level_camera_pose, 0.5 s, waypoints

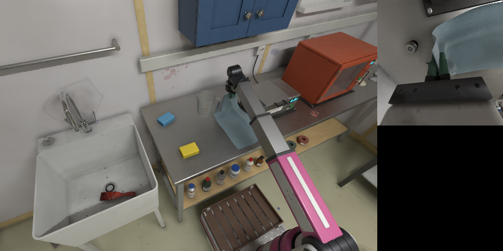R 313 797 981, 14 99 1, 44 -5 -90, 2. Camera 1784, 2 75 66, 100 -3 0
R578699495514599501544495410002

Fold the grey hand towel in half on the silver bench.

R588703479499599512552511415000
